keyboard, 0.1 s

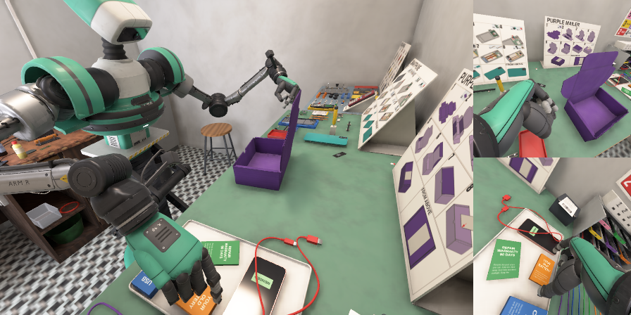R -101 343 204, 0 100 0, 85 0 -52, 57, tips 15 -3 124, 15 96 125, 6 43 75, -10 40 66, -21 39 59. L 167 238 810, -36 71 -61, -86 0 51, 0, tips 21 -44 81, 17 -48 124, 6 -43 75, -10 -40 67, -22 -38 60. Base. Camera 395, -4 49 87, 100 8 0

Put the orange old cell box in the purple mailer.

R> f6 x1
